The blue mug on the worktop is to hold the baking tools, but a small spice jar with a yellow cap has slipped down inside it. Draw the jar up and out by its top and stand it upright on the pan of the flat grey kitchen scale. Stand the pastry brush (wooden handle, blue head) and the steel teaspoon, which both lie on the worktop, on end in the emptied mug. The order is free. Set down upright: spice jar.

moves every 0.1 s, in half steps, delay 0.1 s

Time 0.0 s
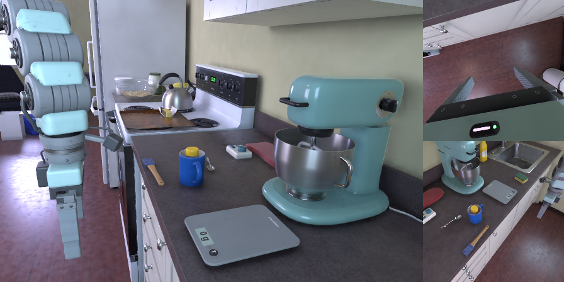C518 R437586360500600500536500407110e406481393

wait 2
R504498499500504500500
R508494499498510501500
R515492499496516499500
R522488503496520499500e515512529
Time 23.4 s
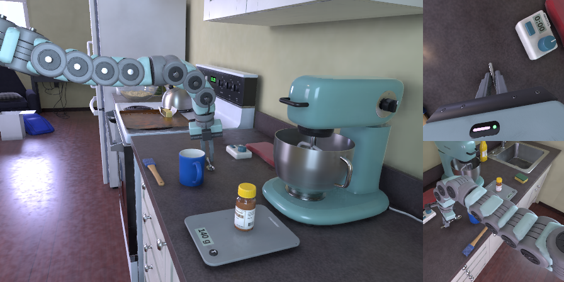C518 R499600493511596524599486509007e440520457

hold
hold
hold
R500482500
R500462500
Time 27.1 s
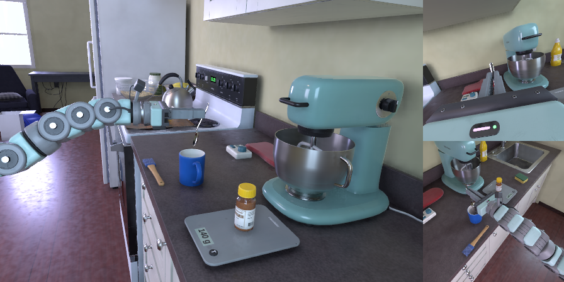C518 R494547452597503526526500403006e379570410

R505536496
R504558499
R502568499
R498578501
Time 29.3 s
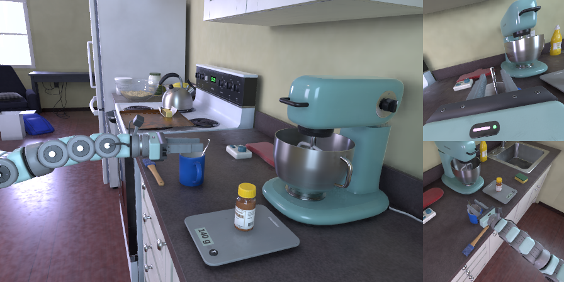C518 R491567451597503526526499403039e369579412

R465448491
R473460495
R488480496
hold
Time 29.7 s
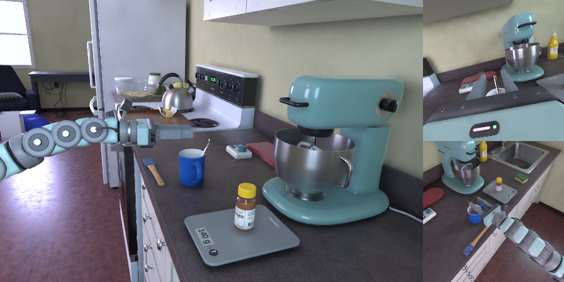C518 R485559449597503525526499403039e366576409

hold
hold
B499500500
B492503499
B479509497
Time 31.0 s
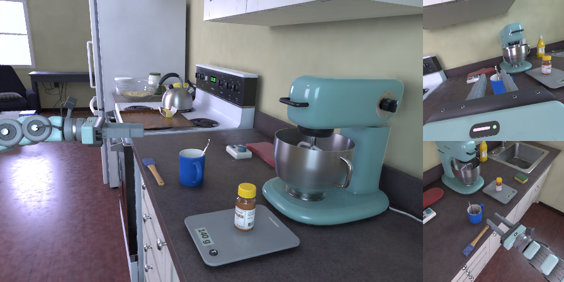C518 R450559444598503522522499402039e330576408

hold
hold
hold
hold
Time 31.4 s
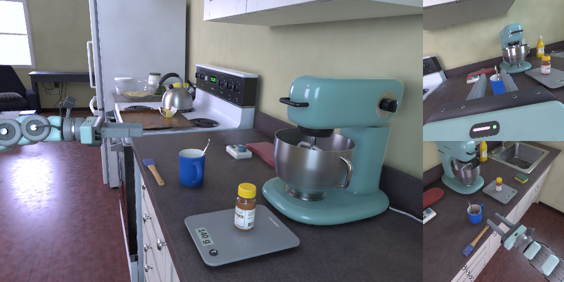C518 R451559444598503522522499402039e330576408

R501502502498506507500
R501504504498516513500
R502508506498526524500
R502514506497536533500
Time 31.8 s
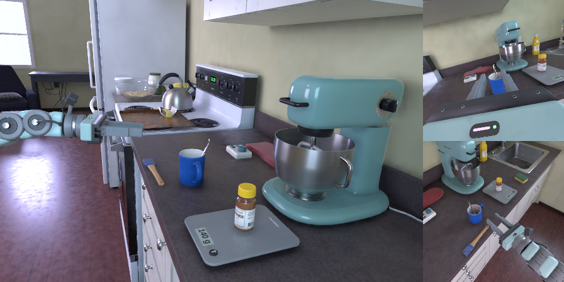C518 R451560444599513512512499401039e331575420

R505518509501542538500e535456638
R503526514504542541500e551448624
R504528511506542540500
R503536514509544542500
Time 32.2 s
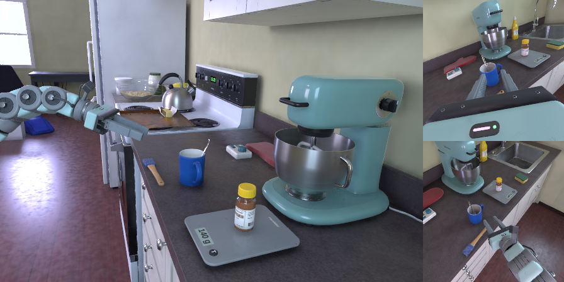C518 R452565446591539484483501402039e339565446

R505540515510544541500
R506538517514542540500
R506542517518542538500
R507542519519542536500
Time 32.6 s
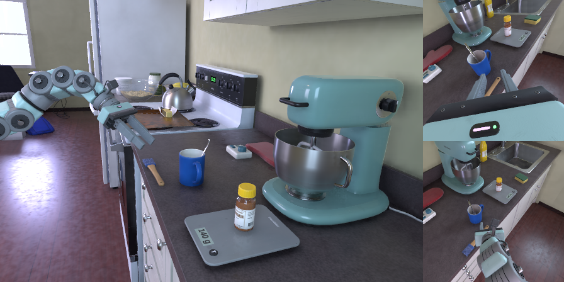C518 R453574450568564464452500412039e357553463

R507538521523540534500
R507536521527540533500
R507536521530540530500
R506534517531538527500
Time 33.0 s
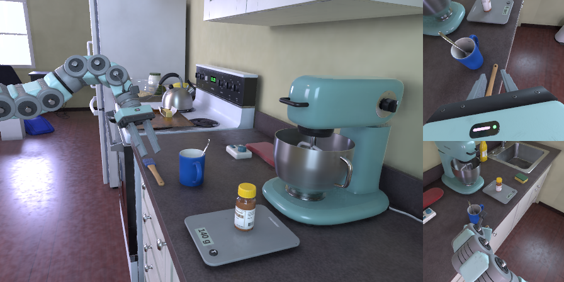C518 R455583455538583460427500431039e377537469

R505532515534538524500
R505530513533538522500
R504536511532532518500
R505538509526524512500
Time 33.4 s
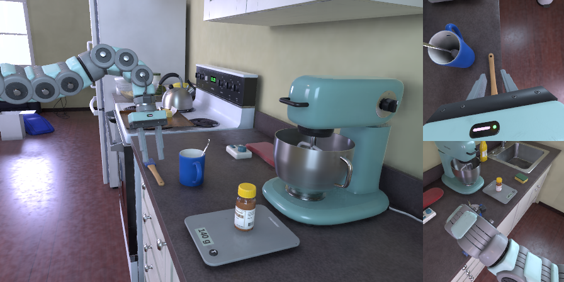C518 R456590457514595472411500454039e394525460

R504530505517514507500
R502520506
hold
hold
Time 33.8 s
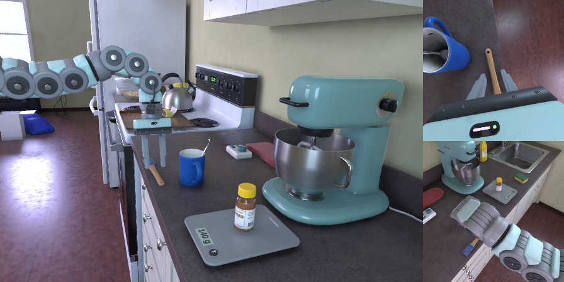C518 R456594458510597478409500459039e398525455

hold
R500514500
R498528501500500500492
R498530501
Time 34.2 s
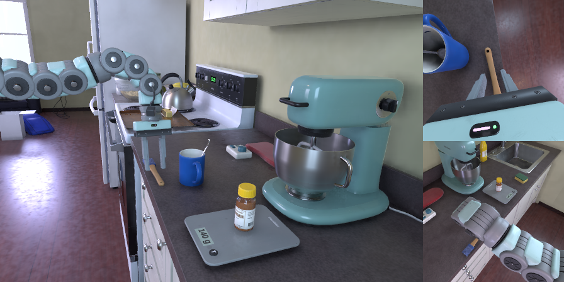C518 R456597458510597478409500459039e398526455

R501524502
hold
R500504500
R500500500500500500468
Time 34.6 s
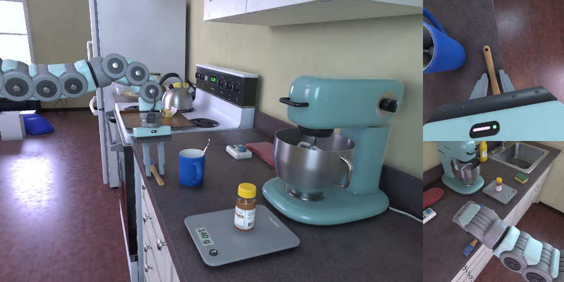C518 R456601458510597478409500459031e398527455

hold
hold
hold
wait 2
R500482500
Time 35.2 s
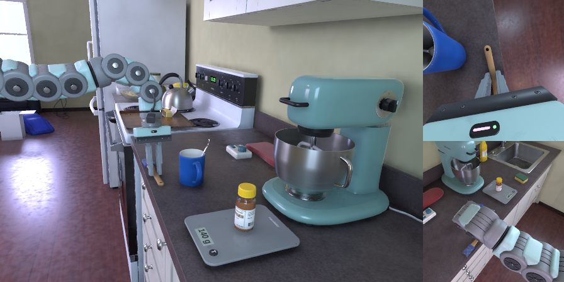C518 R456601458510597478409500459015e398527455

R501462502
R501452504
R499454503
R498472501
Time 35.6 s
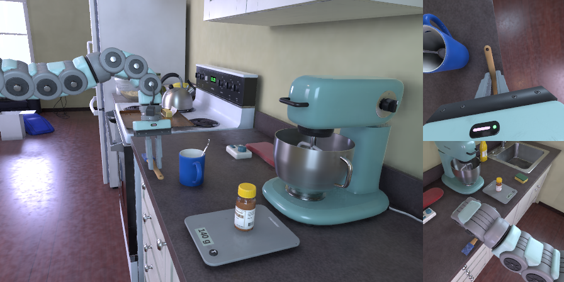C518 R456593458510597478409500459015e398524456

R500492500
hold
hold
hold
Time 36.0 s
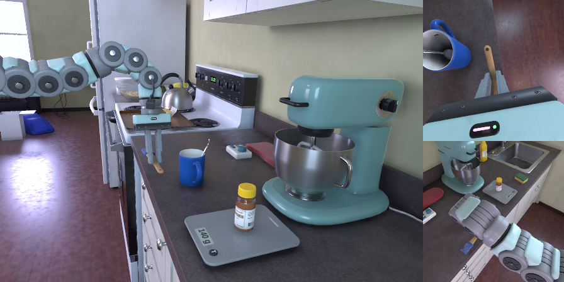C518 R456590459509597478409500459015e398523456

hold
R503480501497500499500
R506458500492496496500e497470510
R518428498481486490500e491446516
R530404489469478484500e489426517
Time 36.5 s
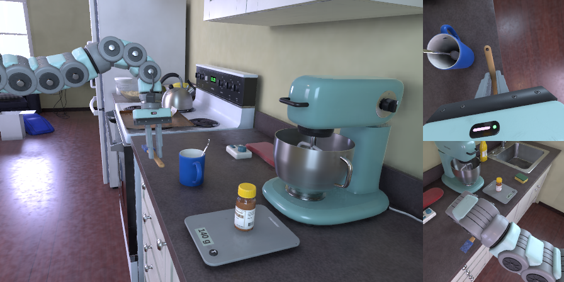C518 R458582458515595472411500455015e397517458

R542394487463476479500e488430519
R546398479460476476500e482452521
R546406481461474474500e471478521
R548414485463472473500e464500519
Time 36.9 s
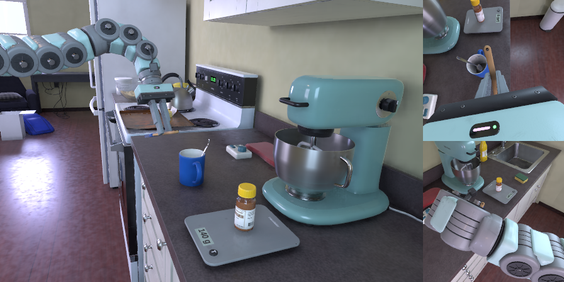C518 R468560455538579452421500439015e393506462

R546426486466472470500e455528518
R546436486467474467500e447552519
R548450487468474465500e446576526
R550464486468472463500e443596525
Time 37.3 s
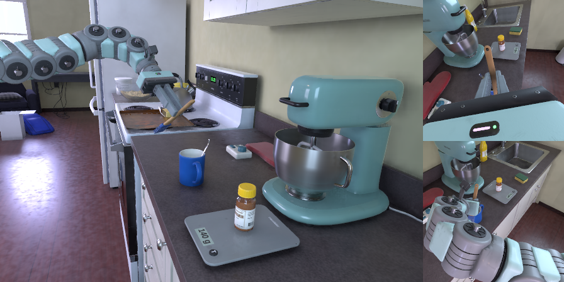C518 R478545452564555446435501424015e384515466

R548478481469472462500e443612518
R545486477471472460500e453614504
R538486480472474459500e455610488
R528496484476476462500
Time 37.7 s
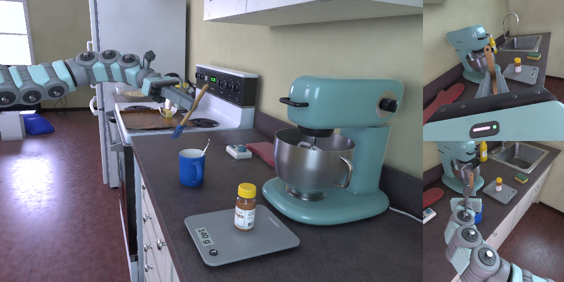C518 R489541448585524452451500413015e375536467

R518504491483480470500
R509508495490486478500
hold
R499504498499498496500
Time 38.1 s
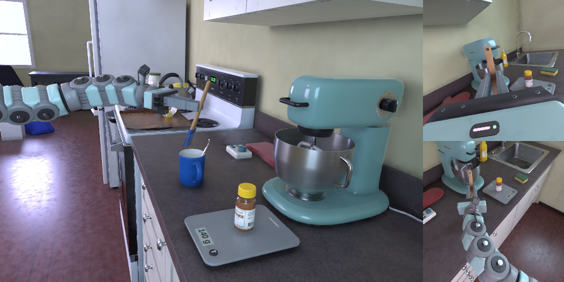C518 R491542447591506460460500408015e371548462

hold
hold
R501516497
R503536497
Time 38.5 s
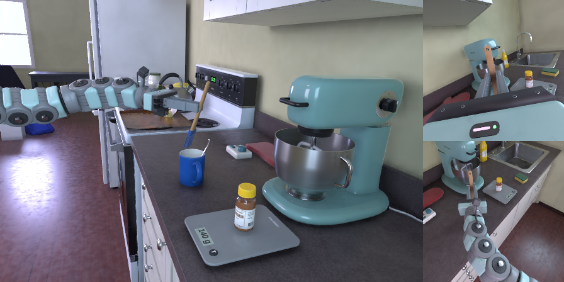C518 R492543447591505460460500408015e371549462

R503558497
R503574501
R502578499
R499570498
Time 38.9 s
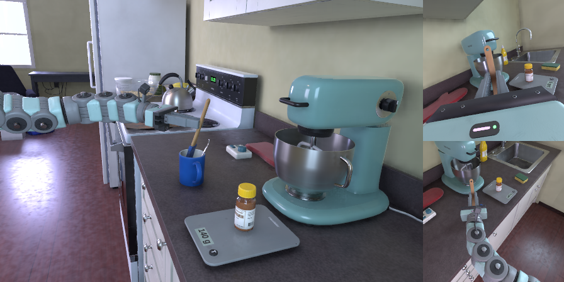C518 R492557447591504460460500408015e372557458

R499560498
R500546500
R502526499
R499516503501500502525
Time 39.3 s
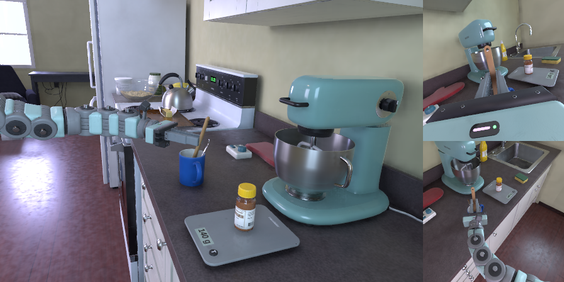C518 R492567447592505460460500408015e373560456

R498510501
hold
hold
hold
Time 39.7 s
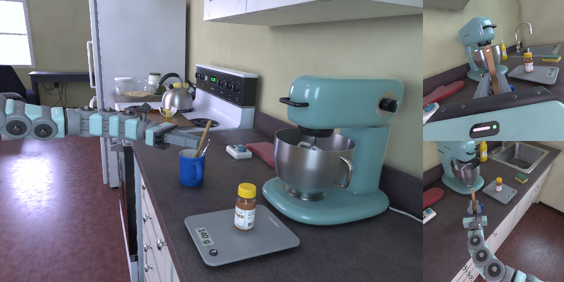C518 R492568447591505460460500408029e373560456

hold
hold
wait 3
R489490504
R474478511
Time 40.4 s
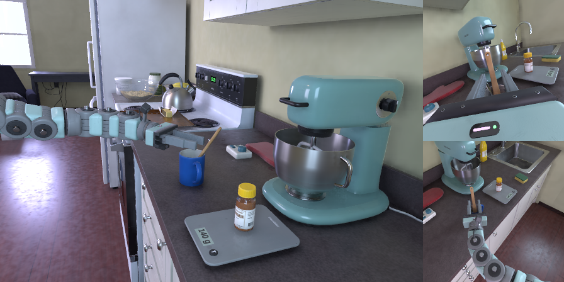C518 R492568447591505460460500408040e372560457

R456462520
R445448524499500498539
R439450526e439490537
R444452527e441486538
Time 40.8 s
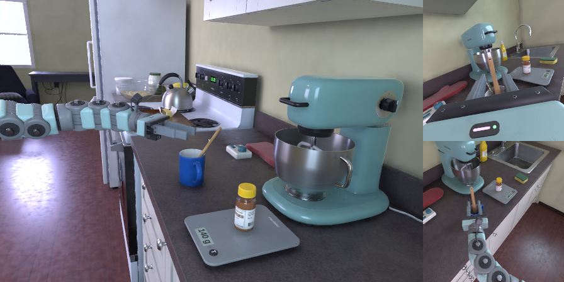C518 R482560451592506461461500408040e360559463

R459462521e461488529
R474478516
R490486508
hold
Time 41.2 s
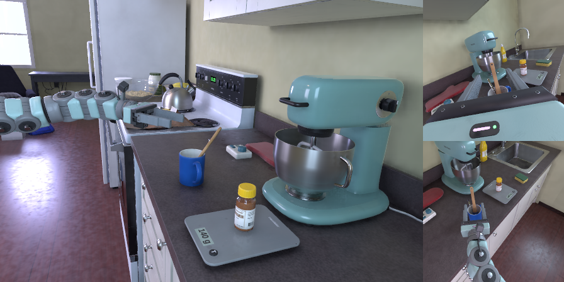C518 R474553455592506460460500408075e354557467

R500498500
hold
hold
hold
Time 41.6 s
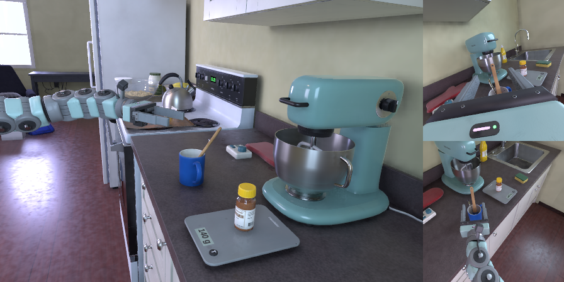C518 R474553455592505460460500408079e354557467

hold
hold
hold
hold
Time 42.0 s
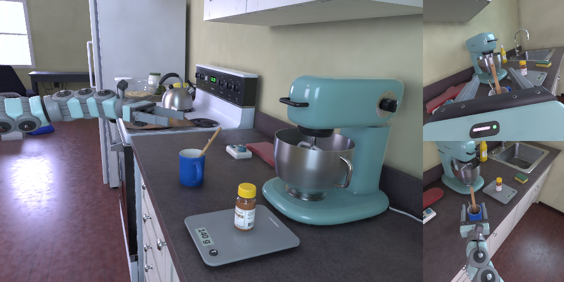C518 R474553455592505460460500408079e354557467

hold
hold
hold
hold
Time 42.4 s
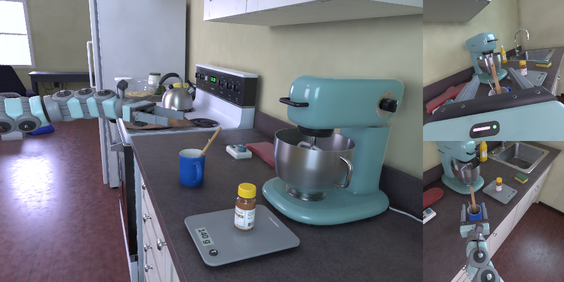C518 R474553455592505460460500408079e354557467

done
